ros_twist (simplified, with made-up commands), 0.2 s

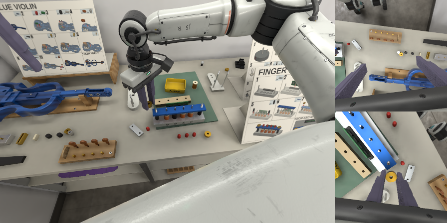R 467 -81 130, 0 0 -100, -52 85 0, 27. L 483 219 346, 0 0 -100, 0 100 0, 128. Base. Head -22 53. Camera 139 -28 510, 56 -22 -80, -37 -93 0

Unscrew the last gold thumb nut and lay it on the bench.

right_twist: {linear: {x: 0.089, y: 0.123, z: -0.059}, angular: {x: -0.01, y: 0.02, z: -0.65}}
right_gripper: {position: 0.021}
left_twist: {linear: {x: 0.000, y: 0.000, z: 0.000}, angular: {x: 0.00, y: 0.00, z: 0.00}}
left_gripper: {position: 0.128}
cmd_vel: {linear: {x: 0.000, y: 0.000}, angular: {z: 0.00}}
head: {pan: 0.00, tilt: 0.00}
